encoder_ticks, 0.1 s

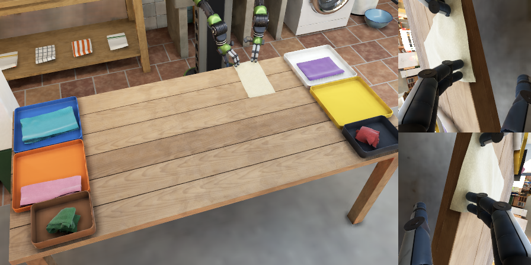R joints -16 -3 68 4 -54 -18, 494 -62 5, 67 42 -61, 52 32 79, 72, tips 0 -78 145, 12 10 147, -12 11 147. L joints -17 -4 70 3 -54 -14, 490 63 7, 68 -39 -61, -53 30 -79, 90, tips 0 97 132, 12 -10 147, -12 -10 147. Torso joints 810. Base. Camera 2161 -784 1393, -64 19 -74, 29 96 0
1862,2014,2824,2095,1439,1847,72,0,-78,145,12,10,147,-12,11,147,1852,2001,2842,2086,1436,1885,90,0,97,132,12,-10,147,-12,-10,147,810,0,0,2048

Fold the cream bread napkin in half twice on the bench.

1862,2017,2820,2094,1440,1847,59,0,-65,151,12,9,147,-12,9,147,1852,2002,2842,2086,1435,1884,89,0,97,133,12,-10,147,-12,-9,147,810,0,0,2048
